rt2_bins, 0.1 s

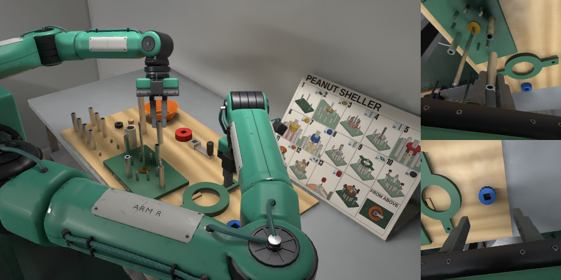R 483 -382 150, 0 0 -100, -17 -98 0, 70. L 530 -64 179, -31 -31 -90, 70 -72 0, 15. Camera -71 -777 723, 63 55 -54, 66 -75 1

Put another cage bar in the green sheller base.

0 128 128 128 128 128 128 93 127 128 119 128 128 128 229
